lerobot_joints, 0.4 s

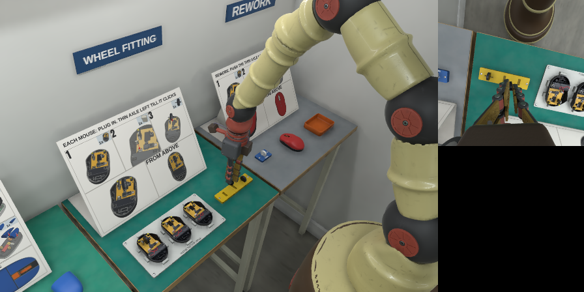R joints 18 24 26 104 -1 25 157, 517 -159 70, 0 -1 -100, -10 99 -1, 6. Torso joints 258. Base. Camera 149 563 910, 38 -65 -66, -82 -56 8
{"j1.pos": 17.9, "j2.pos": 24.3, "j3.pos": 25.8, "j4.pos": 104.2, "j5.pos": -0.6, "j6.pos": 25.1, "j7.pos": 156.7, "grip.pos": 5, "t1.pos": 257.6, "forward.pos": 0.0, "left.pos": 0.0, "turn_left.pos": 0.0}

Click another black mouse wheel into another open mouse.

{"j1.pos": 11.3, "j2.pos": 24.3, "j3.pos": 25.9, "j4.pos": 103.7, "j5.pos": 0.1, "j6.pos": 26.0, "j7.pos": 120.5, "grip.pos": 0, "t1.pos": 257.5, "forward.pos": 0.0, "left.pos": 0.0, "turn_left.pos": 0.0}
